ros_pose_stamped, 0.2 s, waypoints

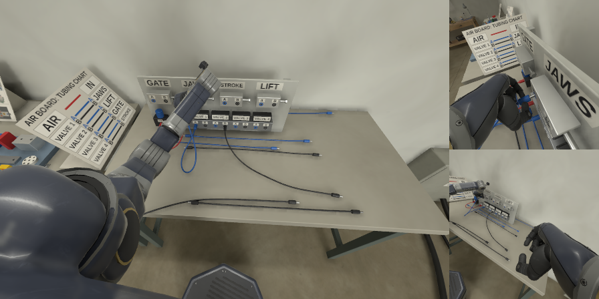R 381 -474 1271, 1 45 -90, 82 51 26, 10, tips 17 29 106, 18 64 108, 6 44 74, -10 40 66, -21 39 59. L 623 440 1032, 39 15 -91, 35 -94 0, 3, tips 18 -34 106, 18 -57 108, 7 -46 62, -10 -43 56, -22 -42 51. Base. Head 24 50. Camera 104 30 1513, 59 26 -77, 41 -91 0
right_pose: {position: {x: 0.3812, y: -0.4742, z: 1.2708}, orientation: {x: -0.451, y: -0.863, z: -0.204, w: 0.103}}
right_gripper: {position: 0.0096}
right_thumb: {thumb_x: 0.0172, thumb_y: 0.0293, thumb_z: 0.1065}
right_index: {index_x: 0.0177, index_y: 0.0641, index_z: 0.1081}
right_middle: {middle_x: 0.0064, middle_y: 0.0438, middle_z: 0.0738}
right_ring: {ring_x: -0.0098, ring_y: 0.0401, ring_z: 0.0663}
right_little: {little_x: -0.0211, little_y: 0.0390, little_z: 0.0593}
left_pose: {position: {x: 0.6233, y: 0.4397, z: 1.0320}, orientation: {x: -0.961, y: -0.172, z: -0.211, w: 0.040}}
left_gripper: {position: 0.0027}
left_thumb: {thumb_x: 0.0181, thumb_y: -0.0339, thumb_z: 0.1060}
left_index: {index_x: 0.0184, index_y: -0.0575, index_z: 0.1076}
left_middle: {middle_x: 0.0067, middle_y: -0.0456, middle_z: 0.0625}
left_ring: {ring_x: -0.0105, ring_y: -0.0433, ring_z: 0.0562}
left_little: {little_x: -0.0223, little_y: -0.0419, little_z: 0.0511}
base: {forward: 0.0000, left: 0.0000, turn_left: 0.000}
head: {pan: 0.419, tilt: 0.872}

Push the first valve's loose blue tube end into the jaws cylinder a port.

right_pose: {position: {x: 0.3811, y: -0.4736, z: 1.2712}, orientation: {x: -0.451, y: -0.863, z: -0.204, w: 0.103}}
right_gripper: {position: 0.0102}
right_thumb: {thumb_x: 0.0172, thumb_y: 0.0301, thumb_z: 0.1059}
right_index: {index_x: 0.0176, index_y: 0.0640, index_z: 0.1081}
right_middle: {middle_x: 0.0064, middle_y: 0.0441, middle_z: 0.0738}
right_ring: {ring_x: -0.0098, ring_y: 0.0402, ring_z: 0.0664}
right_little: {little_x: -0.0215, little_y: 0.0397, little_z: 0.0586}
left_pose: {position: {x: 0.6277, y: 0.4395, z: 1.0340}, orientation: {x: -0.961, y: -0.172, z: -0.214, w: 0.037}}
left_gripper: {position: 0.0004}
left_thumb: {thumb_x: 0.0186, thumb_y: -0.0450, thumb_z: 0.0999}
left_index: {index_x: 0.0214, index_y: -0.0445, index_z: 0.0996}
left_middle: {middle_x: 0.0068, middle_y: -0.0456, middle_z: 0.0626}
left_ring: {ring_x: -0.0103, ring_y: -0.0433, ring_z: 0.0552}
left_little: {little_x: -0.0219, little_y: -0.0418, little_z: 0.0511}
base: {forward: 0.0002, left: -0.0008, turn_left: -0.001}
head: {pan: 0.415, tilt: 0.872}
